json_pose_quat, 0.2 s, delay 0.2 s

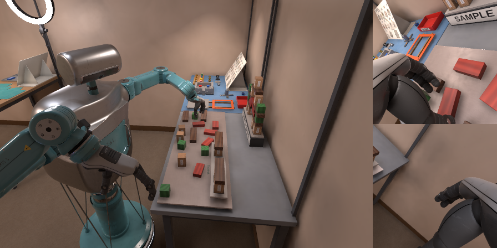R 453 -372 332, 0 0 -100, 98 20 0, 96, tips 15 -12 123, 21 106 124, 4 106 125. L 439 454 118, 0 0 -100, -30 -95 0, 53, tips 15 -13 124, 21 -81 126, 4 -81 125. Base. Camera 699 -674 729, -25 82 -51, 96 28 -3
{"right": {"position": [0.453, -0.372, 0.332], "rotation": [0.002, 0.633, 0.774, 0.002], "gripper": 0.096, "thumb": [0.015, -0.012, 0.123], "index": [0.021, 0.106, 0.124], "middle": [0.004, 0.106, 0.125]}, "left": {"position": [0.439, 0.454, 0.118], "rotation": [0.001, -0.989, 0.151, 0.002], "gripper": 0.053, "thumb": [0.015, -0.013, 0.124], "index": [0.021, -0.081, 0.126], "middle": [0.004, -0.081, 0.125]}, "base": [0.000, 0.000, 0.000]}

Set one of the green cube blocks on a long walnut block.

{"right": {"position": [0.453, -0.371, 0.333], "rotation": [0.002, 0.633, 0.774, 0.001]}, "left": {"position": [0.397, 0.553, 0.098], "rotation": [0.002, -1.000, 0.030, 0.003], "gripper": 0.054, "thumb": [0.015, -0.012, 0.124], "index": [0.021, -0.082, 0.126]}}
